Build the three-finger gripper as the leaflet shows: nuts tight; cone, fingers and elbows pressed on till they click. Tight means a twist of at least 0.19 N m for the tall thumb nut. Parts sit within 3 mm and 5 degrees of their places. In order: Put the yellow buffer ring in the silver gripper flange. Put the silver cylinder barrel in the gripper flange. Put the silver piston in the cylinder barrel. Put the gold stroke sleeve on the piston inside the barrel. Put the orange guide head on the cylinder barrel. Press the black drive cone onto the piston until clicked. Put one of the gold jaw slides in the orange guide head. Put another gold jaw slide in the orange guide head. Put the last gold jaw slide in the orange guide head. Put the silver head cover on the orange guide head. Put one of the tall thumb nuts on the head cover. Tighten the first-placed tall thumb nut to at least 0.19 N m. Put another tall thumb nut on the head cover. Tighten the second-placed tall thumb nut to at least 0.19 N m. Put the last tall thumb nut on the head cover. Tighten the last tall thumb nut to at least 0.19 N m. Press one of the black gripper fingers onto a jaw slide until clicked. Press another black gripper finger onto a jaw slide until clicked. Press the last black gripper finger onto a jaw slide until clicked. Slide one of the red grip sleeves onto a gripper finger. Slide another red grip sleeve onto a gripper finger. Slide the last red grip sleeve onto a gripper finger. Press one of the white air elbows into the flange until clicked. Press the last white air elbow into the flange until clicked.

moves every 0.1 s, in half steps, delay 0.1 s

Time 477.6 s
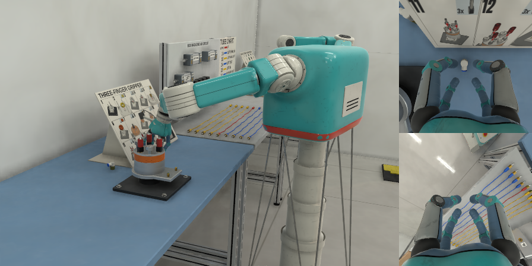C515 R601579745500600501409500541027t500480623i520500623m500520623r480500623e671528759 L458623620470595510461478589040t500527623i527500623m500473623r473500623e489559545

L486528501
L492536501498500499500
L497530500
L500518500
L500506500
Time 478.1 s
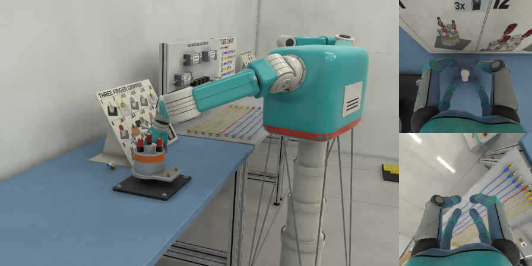C515 R601579745500600501409500541027t500480623i520500623m500520623r480500623e671528759 L456631620471595509461479590040t500527623i527500623m500473623r473500623e489564548

hold
hold
L501496498
Lt500496500i497500500m500504500r504500500
Li496500500m500505500
Lt500496500m500505500r504500500
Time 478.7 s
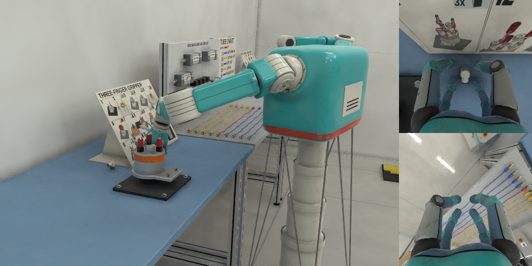C515 R601579745500600501409500541027t500480623i520500623m500520623r480500623e671528759 L456631620470595509461479590037t500525623i526500623m500475623r475500623e489564548

Lt500496500i496500500m500505500r505500500
Lt500496500i496500500m500505500
Lt500496500i496500500m500505500r505500500
Lt500496500i496500500m500505500r505500500
Lt500496500i496500500m500505500r505500500
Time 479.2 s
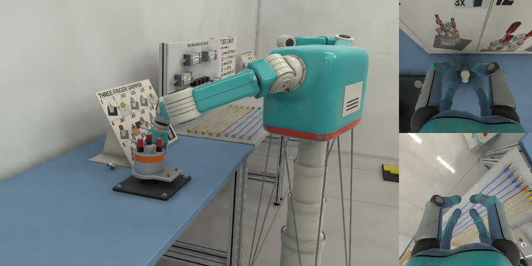C515 R601579745500600501409500541027t500480623i520500623m500520623r480500623e671528759 L456631620470595509461479590022t500518623i520500623m500482623r482500623e489564548

Lt500496500i496500500m500505500r505500500
Lt500496500i496500500m500505500r505500500
Lt500496500i496500500m500506500r505500500
Lt500501500i496500500m500501499r505500500
Li497500500m500500499r501500500
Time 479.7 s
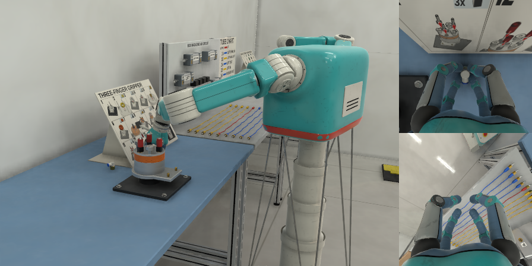C515 R601579745500600501409500541027t500480623i520500623m500520623r480500623e671528759 L456631620470595509461479590014t500514624i516500623m500487624r487500624e489564548

L500492500t500492496i491500496m500511494r509500495
L500484500t500486493i483500490m500521489r518500489
L501474498t500482490i477500484m500526483r524500483
L501470498i477500485m500525484r523500484
L500468500t500489495i485500492m500518490r516500491
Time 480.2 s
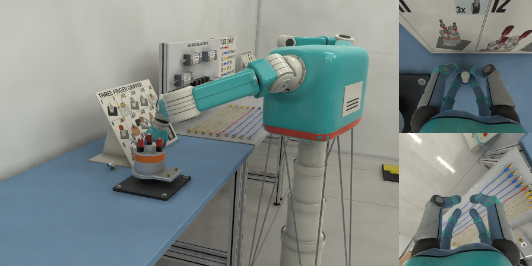C515 R601579745500600501409500541027t500480623i520500623m500520623r480500623e671528759 L456627620470595509461479590011t500513622i513500622m500488623r489500622e489562547

L500470500t500489494
L501480498
L501492498
hold
hold
L506488490
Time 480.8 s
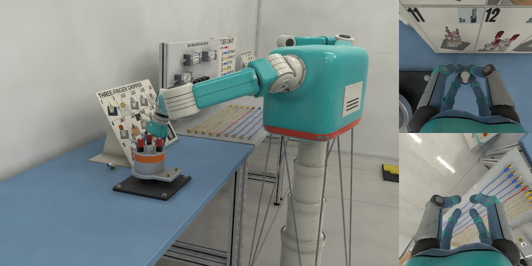C515 R601579745500600501409500541027t500480623i520500623m500520623r480500623e671528759 L456624620471595510461479590011t500513623i514500622m500488623r489500623e489560547

L514476478
L524458457500500497500
L532442438
L540428423500500497500
L548422414500500494500t500488493i484500491m500520488r517500490
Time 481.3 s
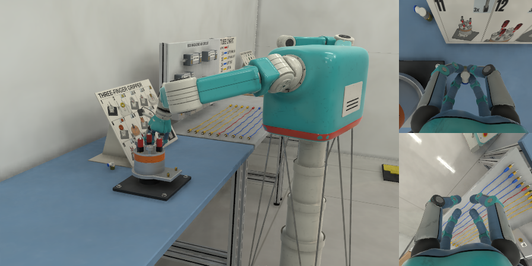C515 R600579745500600501409500541027t500480623i520500623m500520623r480500623e671528759 L462614610472595510461479590011t500513623i514500622m500488623r489500623e493548534

L549418410498500493500t500486492i482500489m500522486r519500488
L550418408t500485491i479500487m500524484r521500486
L552430403500502494500t500484490i478500486m500525483r522500485
L555452400498502493500r522500486
L553496405498500493500e588384484
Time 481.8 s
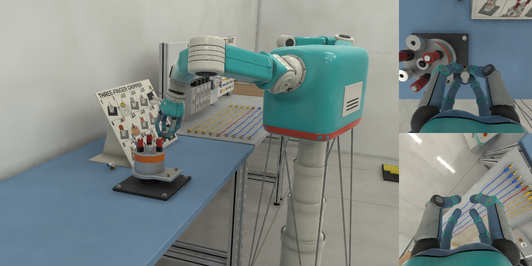C515 R600579745500600500409500541027t500480623i520500623m500520623r480500623e671528759 L474596588475596509460481590011t500512622i513500622m500488623r489500622e509521519

L546542419t500487492i482499489m500522486r518499489
L527572447501500496500t500489494i485499491m500519489r514499492
L514582475r514499492
L502564494i485499492r514499492
L502540501i484499492r514499492
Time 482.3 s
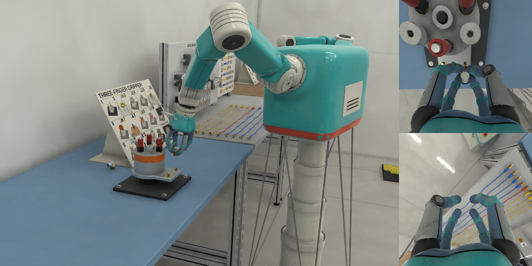C515 R601579745500600501409500541027t500480623i520500623m500520623r480500623e671528759 L484609571479597509460483590011t500513622i514500622m500488623r489500622e517511516

L500516500
L501502498
hold
hold
L502502501499500502500
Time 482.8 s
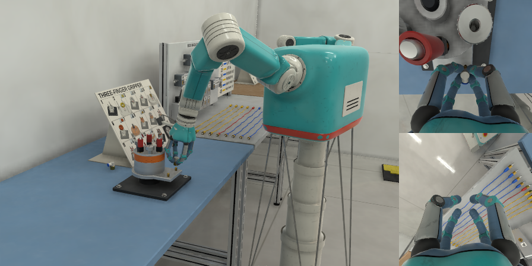C515 R601579745500600501409500541027t500480623i520500623m500520623r480500623e671528759 L484613571479597508460484590011t500513622i514500623m500488623r489500622e515513516

L502506504500500503500
L503508503
L500508500
L500508500i484499491m501520488r514499493
L500506500
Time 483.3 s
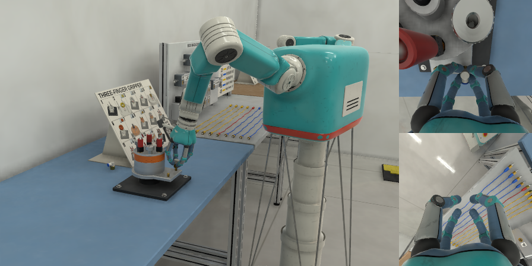C515 R601579745500600501409500541027t500480623i520500623m500520623r480500623e671528759 L484616571478597508460483590011t500513622i514500623m500488623r489500622e514515516

L501502498i484499491m501520488r514499492
Li484499491m501520488r514499492
Li485499492m501520488r514499492
Li485499492m501520488r514499493
L500498500i485499492m501520488r514499493
L500502500i485499492m501520488r514499493
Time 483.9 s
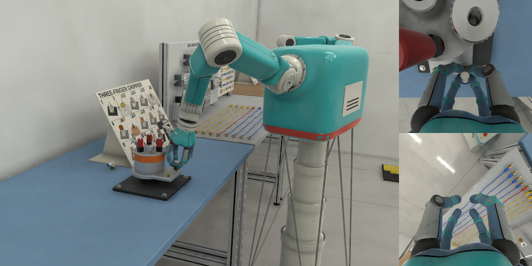C515 R601579745500600501409500541027t500480623i520500623m500520623r480500623e671528759 L484617571478597508460483590011t500513622i514500622m500488623r489500623e513517516

L500506500i485499492m501520488r514499492
L500510500i485499492m501520488r514499492
L502510501i485499492m501520488r514498492
Lt500488493i483499491m501521487r514498492
L500506500t500486492i480499489m502523485r515498491
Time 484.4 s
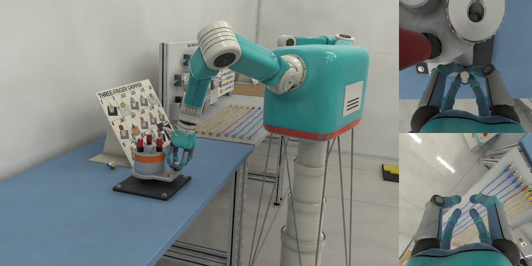C515 R601579745500600501409500541027t500480623i520500623m500520623r480500623e671528759 L484618571478597508460483590011t500512622i514500623m500488623r490500622e513518516

Lt500485491i478499487m502525483r517498489
Lt500484491i477498486m502526482r518498489
Lt500488493i482499490m501520487r514499492
Lt500496498i494500497m501507497r505500498
Lt500501500i501500500m500499500r499500500
Lt500502500i502500500m500498500r498500500
Lt500503500i503500500m500497500r497500500
Lt500504500i503500500m500496500r496500500
Lt500505500i504500500m500493500r492500500
